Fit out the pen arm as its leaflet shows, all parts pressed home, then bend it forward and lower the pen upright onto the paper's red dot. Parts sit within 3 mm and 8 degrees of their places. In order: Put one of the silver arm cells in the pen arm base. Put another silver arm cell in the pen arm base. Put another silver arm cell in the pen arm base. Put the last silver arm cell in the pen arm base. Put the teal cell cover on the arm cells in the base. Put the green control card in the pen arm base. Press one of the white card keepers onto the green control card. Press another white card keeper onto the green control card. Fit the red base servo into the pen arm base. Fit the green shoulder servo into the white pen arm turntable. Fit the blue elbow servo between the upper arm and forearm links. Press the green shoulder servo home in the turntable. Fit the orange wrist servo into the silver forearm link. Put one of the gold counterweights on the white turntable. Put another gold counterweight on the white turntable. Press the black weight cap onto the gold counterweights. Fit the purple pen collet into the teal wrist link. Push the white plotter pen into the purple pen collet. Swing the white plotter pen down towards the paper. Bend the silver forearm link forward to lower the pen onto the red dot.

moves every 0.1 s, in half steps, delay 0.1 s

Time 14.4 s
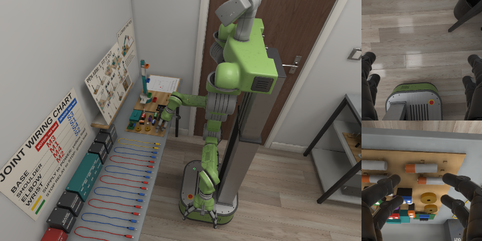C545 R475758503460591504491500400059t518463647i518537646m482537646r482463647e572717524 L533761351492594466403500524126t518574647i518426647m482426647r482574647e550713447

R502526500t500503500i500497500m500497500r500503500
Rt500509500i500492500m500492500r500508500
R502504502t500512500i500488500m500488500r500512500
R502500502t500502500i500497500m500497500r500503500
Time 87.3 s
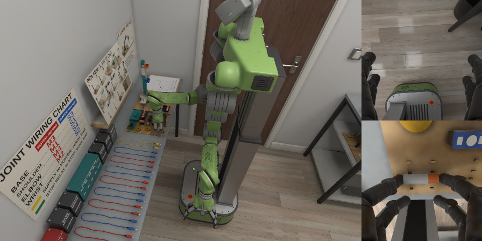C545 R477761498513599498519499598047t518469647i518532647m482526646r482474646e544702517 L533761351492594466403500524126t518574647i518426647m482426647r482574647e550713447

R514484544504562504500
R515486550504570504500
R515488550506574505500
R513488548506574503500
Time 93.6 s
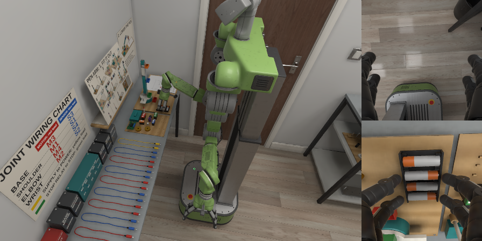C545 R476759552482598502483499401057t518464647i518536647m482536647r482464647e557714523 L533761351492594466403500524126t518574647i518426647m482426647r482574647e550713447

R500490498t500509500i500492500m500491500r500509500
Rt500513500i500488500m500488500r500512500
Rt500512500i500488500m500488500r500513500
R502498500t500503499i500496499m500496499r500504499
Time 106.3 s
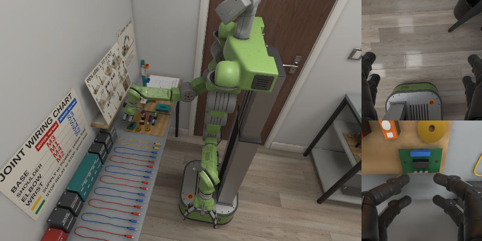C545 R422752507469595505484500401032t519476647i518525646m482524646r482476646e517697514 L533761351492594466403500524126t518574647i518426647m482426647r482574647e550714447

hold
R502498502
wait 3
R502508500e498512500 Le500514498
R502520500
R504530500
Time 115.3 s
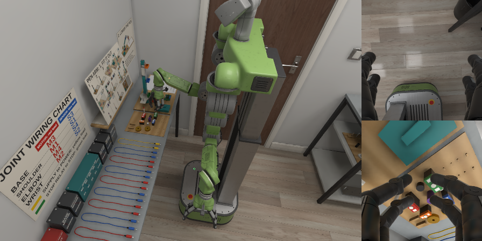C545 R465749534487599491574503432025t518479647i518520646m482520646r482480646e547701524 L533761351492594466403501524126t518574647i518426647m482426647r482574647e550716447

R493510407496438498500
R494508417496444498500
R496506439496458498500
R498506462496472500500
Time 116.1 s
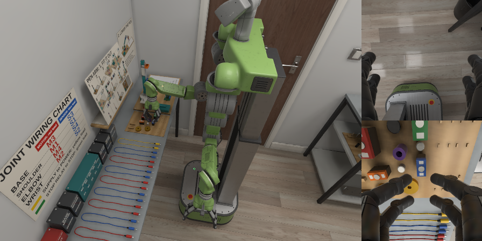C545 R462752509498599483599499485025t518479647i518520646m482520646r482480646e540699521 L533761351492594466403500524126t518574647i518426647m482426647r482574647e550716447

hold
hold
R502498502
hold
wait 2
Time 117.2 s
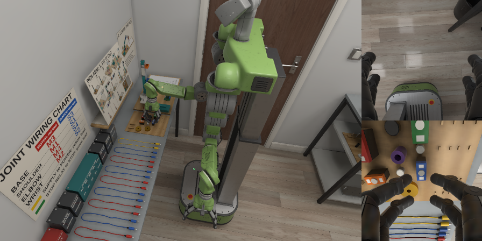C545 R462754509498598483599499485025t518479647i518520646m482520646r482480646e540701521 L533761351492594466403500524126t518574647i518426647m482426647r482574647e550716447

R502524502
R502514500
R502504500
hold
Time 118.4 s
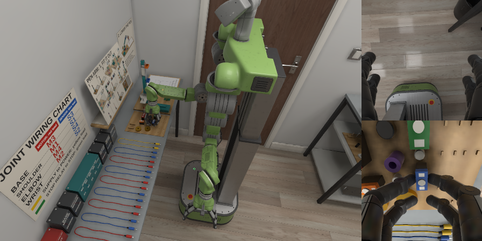C545 R462761509497598483599500485013t518486647i518515647m482514646r482486646e541703521 L533761351492594466403500524126t518574647i518426647m482426647r482574647e550716447

Rt500510495i500486494m500489495r500511495
Rt500511495i500485494m500491496r500509496
Rt500510496r500506498
hold
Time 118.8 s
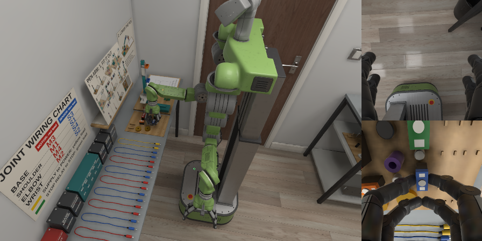C545 R462761509497598483599500485011t518487646i518514646m482506642r482494642e541703521 L533761351492594466403500524126t518574647i518426647m482426647r482574647e550716447

R502496500m500495498
R504486500
R508478499
R527480495
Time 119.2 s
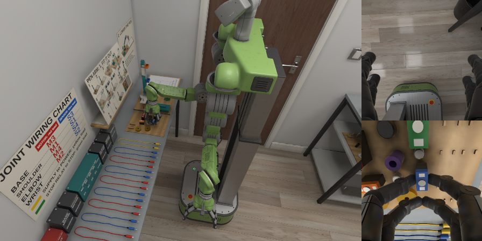C545 R462759509497598483599500485011t518487646i518514646m482506643r482494643e541702521 L533761351492594466403501524126t518574647i518426647m482426647r482574647e550716447

R545492490
R543502490
R531512491
R515514493
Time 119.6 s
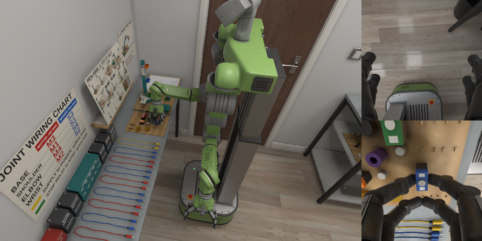C545 R469758508497598483599500484011t518487646i518514646m482506643r482494643e548703521 L533761351492594466403500524126t518574647i518426647m482426647r482574647e550716447

R506512499
R502510500
hold
R502502500
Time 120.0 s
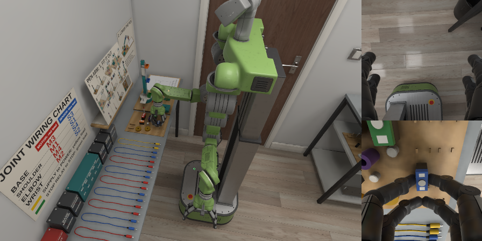C545 R471760507497598483599500485011t518487646i518514646m482506643r482494643e549704520 L533761351492594466403500524126t518574647i518426647m482426647r482574647e550716447

hold
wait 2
Rt500505498i500492497m500497499r500503499
Rt500501500i500499500m500499500r500501500
Rt500499500i500501500m500501500r500499500
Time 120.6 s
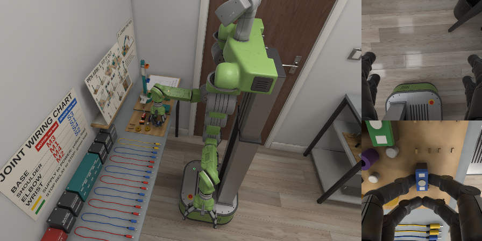C545 R471761507497598483599500485011t518487646i518514646m482506643r482494643e549704520 L533761351492594466403500524126t518574647i518426647m482426647r482574647e550716447

Rt500498500i500502500m500502500r500498500
Ri500502500m500502500r500498500
Rt500497500i500502500m500503500r500497500
hold
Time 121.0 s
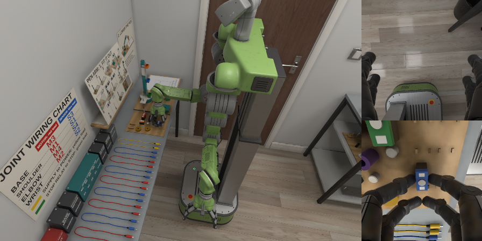C545 R471761507497598483599500485016t518485646i518517646m482508643r482492643e549704520 L533761351492594466403500524126t518574647i518426647m482426647r482574647e550716447

Rm500505501r500495501
Rt500499500m500507502r500493502
Rt500499500i500501500m500507503r500493503
R500492500t500499500r500494502
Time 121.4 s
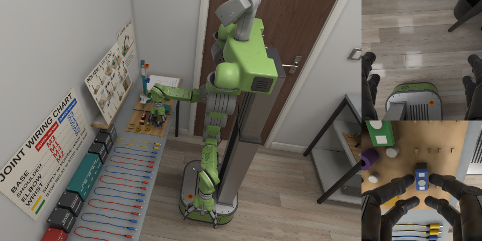C545 R471761507497598483599500485019t518482646i518518646m482513644r482487644e549704520 L533761351492594466403500524126t518574647i518426647m482426647r482574647e550716447

R498476502t500499500m500503501
R483466510496502502500
R459468526488502503500m500502500
R436472540480504504500t500496500i500504500m500505500r500496500
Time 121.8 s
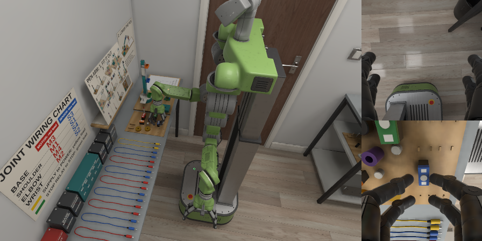C545 R470757508497598482599500484021t518481646i518519646m482518646r482482646e548703521 L533761351492594466403500524126t518574647i518426647m482426647r482574647e550716447

R421476549474504503500
R417480552474504503500
R421482551475504506500
R438486542479506506500
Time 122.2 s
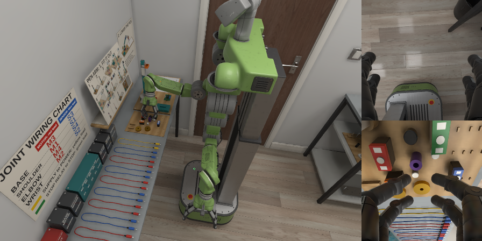C545 R454752517494594465598499482028t518478646i518522646m482522646r482478646e533700526 L533761351492594466403500524126t518574647i518426647m482426647r482574647e550716447

R457490532483504504500e457498526 Le500498500
R476494520490502503500e474508518
Re489508507
R500498500
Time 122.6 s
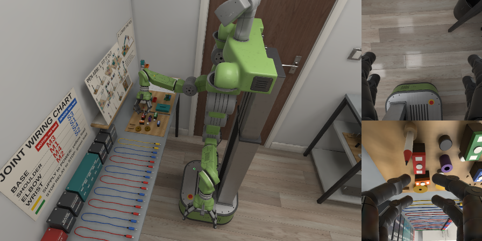C545 R444750524491588454598499479029t518477646i518523646m482523646r482478646e524698532 L533761351492594466403500524126t518574647i518426647m482426647r482574647e550716447

hold
hold
hold
R502510500e500512500 Le500498500
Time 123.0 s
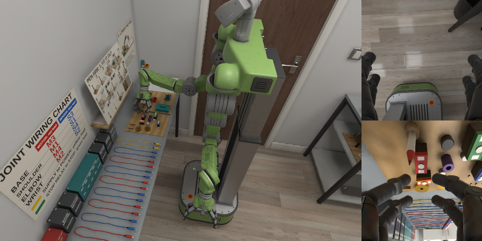C545 R443750524491588454598500479029t518477646i518523646m482523646r482478646e524699532 L533761351492594466403500524126t518574647i518426647m482426647r482574647e550717447

R502520500e500522500 Le500496500
R502528500e500530500 Le500496500
R500532500e500534500 Le500496500
R502532500e500534500 Le500496500
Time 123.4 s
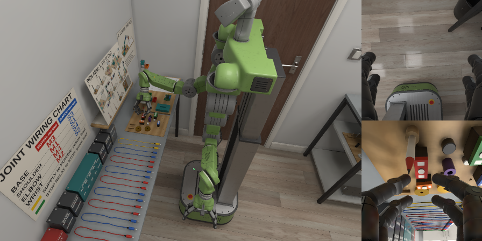C545 R443753524491588454598499479029t518477646i518523646m482523646r482478646e523703532 L533761351492594466403500524126t518574647i518426647m482426647r482574647e550716447

R502524500
R502512500
hold
Re502508500 Le500498500
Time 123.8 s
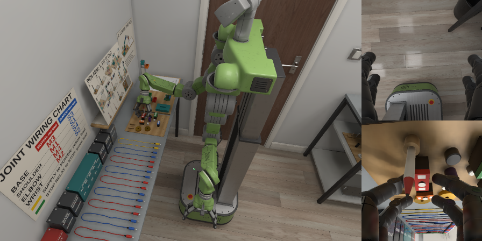C545 R443758524491588454598500479029t518477646i518523646m482523646r482478646e523707532 L533761351492594466403500524126t518574647i518426647m482426647r482574647e550716447

Rt500502500i500498500m500498500r500502500
Rt500505500i500495500m500496500r500504500
hold
Rt500505500i500495500m500496500r500504500
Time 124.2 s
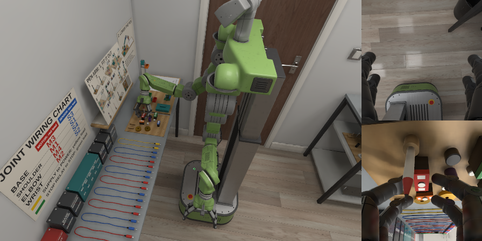C545 R443759524490588454598500479026t518479646i518521646m482521646r482479646e524708532 L533761351492594466403500524126t518574647i518426647m482426647r482574647e550716447

Rt500505500i500495500m500496500r500504500
Rm500496500r500504500
Rt500499500i500501500m500496500
Rt500504499i500494498m500496499r500504499
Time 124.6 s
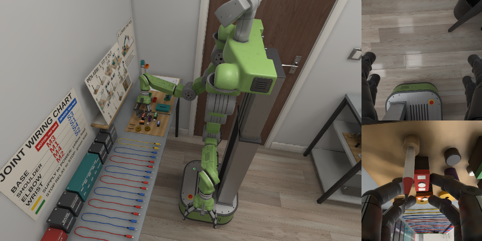C545 R443759524490588454598500479017t518484647i518517647m482517646r482484646e524708532 L533761351492594466403500524126t518574647i518426647m482426647r482574647e550716447

Rt500508497i500488496m500492497r500508497
Rt500511496i500484494m500489495r500512495
R502496500
R504482498t500512495i500484494m500493497r500507497
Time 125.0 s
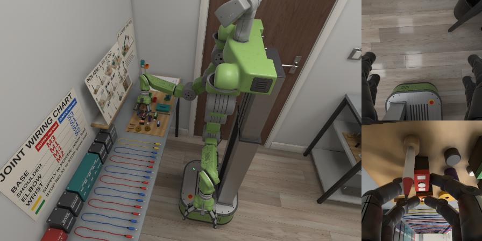C545 R443759524490588454598500479015t518485647i518516646m482509644r482491644e524708532 L533761351492594466403500524126t518574647i518426647m482426647r482574647e550716447

R511464491t500511496i500485495m500496499r500504499
R531452471500498500500t500510496i500486495m500497499r500503499
R553450451500496500500r500502499
R567462432500496500500t500509497i500487495m500498500r500501500
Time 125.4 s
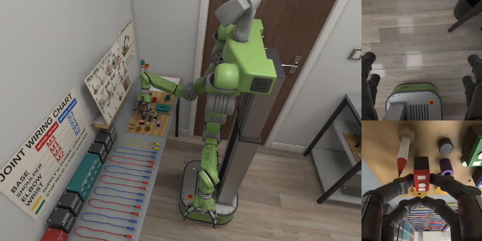C545 R446753521490588454598500479015t518485646i518516647m482507643r482494643e526709530 L533761351492594466403501524126t518574647i518426647m482426647r482574647e550716447

R570480420500496500500t500508497i500488496m500499500
R562510418500494498500
R550536424t500507497i500489496m500501500r500500499
R531546447i500490496r500499500
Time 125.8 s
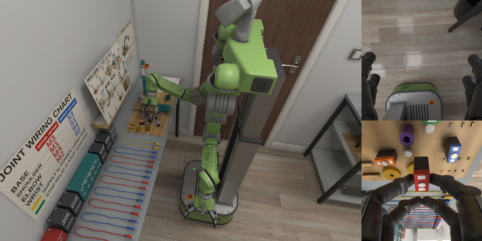C545 R459749506491589455598501482015t518485647i518516647m482507643r482493644e538713524 L533761351492594466403500524126t518574647i518426647m482426647r482574647e550716447

R515542473498498500500t500506498i500491497m500502501
R507530493t500507498i500490497m500500501
R504518500t500508497i500489496m500499499r500501500
R502508500m500498499
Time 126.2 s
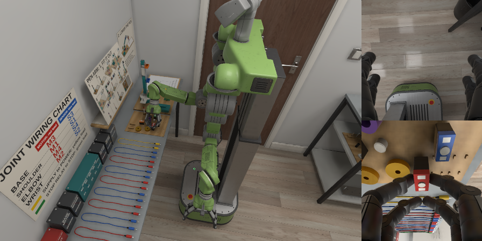C545 R463757498493589454599500484015t518485647i518516647m482509644r482492643e543715522 L533761351492594466403501524126t518574647i518426647m482426647r482574647e550716447

R502504500t500507497i500490496m500500499
Ri500490497r500499501
Rt500506498m500501501
hold
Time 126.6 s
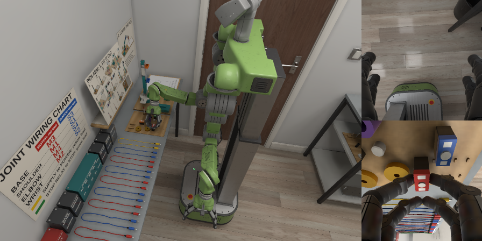C545 R463759498493589454599500484015t518485647i518516647m482508643r482493644e544715522 L533761351492594466403500524126t518574647i518426647m482426647r482574647e550716447

Rt500507497i500489496m500499500r500501499
Rt500506498i500492497m500499499r500501499
Rt500502499i500497499r500501500
Rt500499500i500501500m500501500r500499501
Rt500499500i500501500m500502501r500498501
Rt500498500i500502500m500503501r500497500
Rt500498500i500503500m500504500r500496500
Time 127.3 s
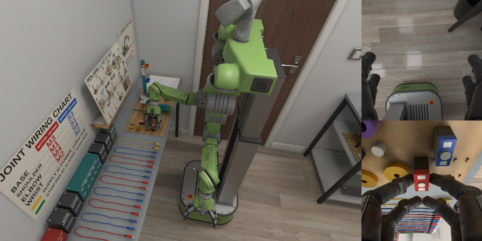C545 R463759498493589454599500484018t518483647i518517647m482509644r482492644e544716522 L533761351492594466403500524126t518574647i518426647m482426647r482574647e550716447

Rt500495500i500505500m500507501r500492501
Rt500497500i500503500m500508502r500491502
Rm500507502r500492502
Rm500505502
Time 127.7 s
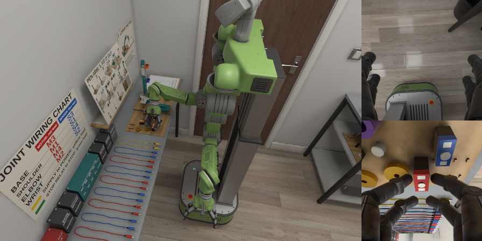C545 R463759498493589454599500484026t518479647i518521647m482515645r482485645e544716522 L533761351492594466403500524126t518574647i518426647m482426647r482574647e550716447

R500498500m500503501r500497501
R500486500m500502501
R499472506m500502500
R487468529504500500500r500499500
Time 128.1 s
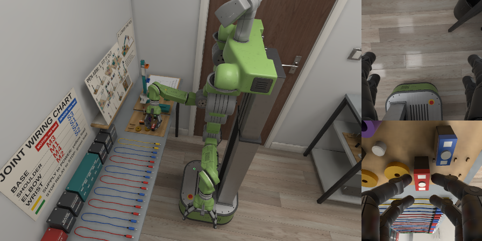C545 R463758498493589454599500484026t518479647i518521647m482520647r482480647e543715522 L533761351492594466403500524126t518574647i518426647m482426647r482574647e550716447

R473472554508500499500t500501500i500499500m500501500
R467482569510500499500
R467490571512500499500
R476496558510500499500
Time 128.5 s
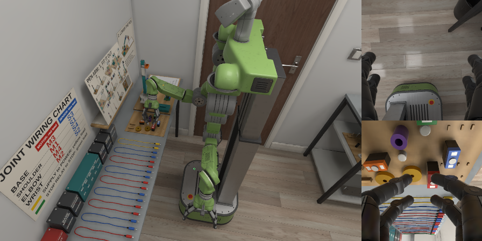C545 R459752508493590458599500484025t518480647i518521647m482521647r482479647e537713524 L533761351492594466403500524126t518574647i518426647m482426647r482574647e550716447

R484496541508500499500
R494498522
hold
hold
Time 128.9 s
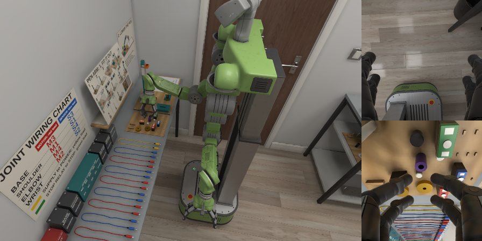C545 R455752517494593463599500484025t518480647i518521647m482521647r482479647e532711526 L533761351492594466403500524126t518574647i518426647m482426647r482574647e550716447

hold
hold
R502508500
R502518500
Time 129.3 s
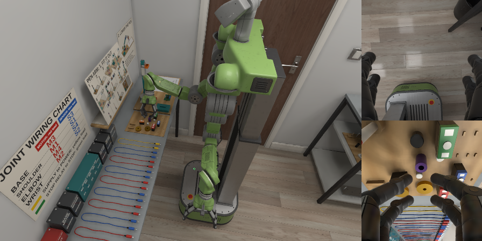C545 R455752517494593463599500484025t518480647i518521647m482521647r482479647e532711526 L533761351492594466403500524126t518574647i518426647m482426647r482574647e550716447

R502528500
R502532500
R502532500
R502524500
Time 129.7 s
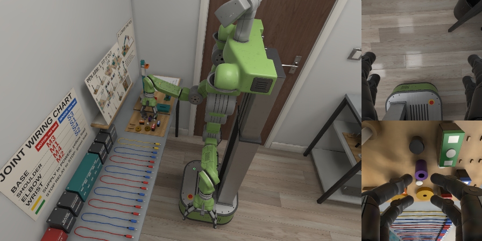C545 R455758517494593463599500484024t518480647i518521647m482521647r482479647e533712526 L533761351492594466403500524126t518574647i518426647m482426647r482574647e550716447

R502514500
hold
hold
Rt500504500i500496500m500497500r500503500
